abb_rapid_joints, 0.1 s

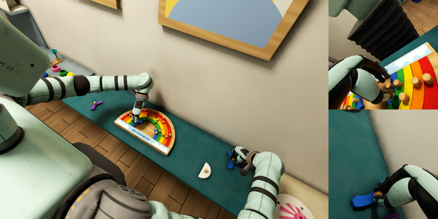R joints 28 60 -14 68 111 -72 -33, 524 -463 27, 0 0 -100, 76 65 0, 5, tips 12 28 105, 20 45 106, 5 46 106. L joints 65 20 -52 65 141 -130 -58, 436 37 43, -6 -1 -100, 93 35 -6, 23, tips 13 -21 104, 20 -57 105, 5 -58 105. Torso joints 236. Base. Camera 70 -300 707, 58 29 -76, 53 -85 8
T_ROB_R: MoveAbsJ [28.1,60.5,-14.3,67.7,111.2,-72.1,-33.1], vmax, fine, tool0;
T_ROB_R: g_MoveTo 4.8;
T_ROB_R: Set_thumb [12.2,28.3,105.0];
T_ROB_R: Set_index [20.3,45.3,106.4];
T_ROB_R: Set_middle [5.2,46.2,105.8];
T_ROB_L: MoveAbsJ [64.6,19.9,-52.2,64.9,140.9,-130.1,-58.2], vmax, fine, tool0;
T_ROB_L: g_MoveTo 23.4;
T_ROB_L: Set_thumb [12.6,-21.5,104.3];
T_ROB_L: Set_index [20.1,-57.4,105.2];
T_ROB_L: Set_middle [5.1,-57.7,105.1];
Set_torso [236.1];
Set_base [0.0,0.0,0.0];

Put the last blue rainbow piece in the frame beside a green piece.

T_ROB_R: MoveAbsJ [28.2,61.3,-14.2,68.7,111.7,-72.6,-31.9], vmax, fine, tool0;
T_ROB_R: g_MoveTo 0.0;
T_ROB_R: Set_thumb [13.3,38.8,101.2];
T_ROB_R: Set_index [19.3,43.3,104.4];
T_ROB_R: Set_middle [5.2,42.4,103.6];
T_ROB_L: MoveAbsJ [65.6,21.8,-52.5,67.8,143.4,-129.9,-55.5], vmax, fine, tool0;
T_ROB_L: g_MoveTo 24.7;
T_ROB_L: Set_thumb [12.9,-20.7,104.2];
T_ROB_L: Set_index [20.1,-58.0,105.2];
T_ROB_L: Set_middle [5.1,-58.3,105.1];
Set_base [0.0,0.2,0.0];
